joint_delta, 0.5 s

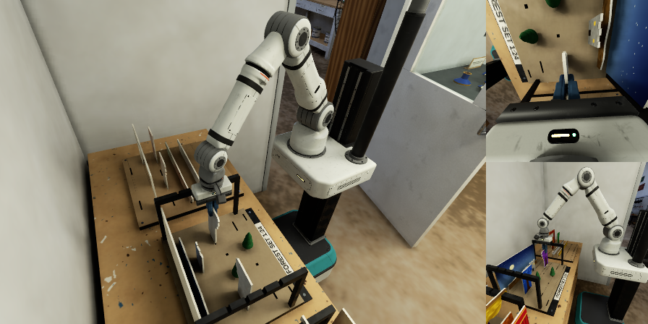R joints -15 34 108 0 38 -73, 554 131 152, 0 0 -100, 100 -4 0, 4. Torso joints 580. Base. Camera 776 646 816, -41 -66 -63, -87 49 6

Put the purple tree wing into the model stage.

R499511500500489501496 B500500500
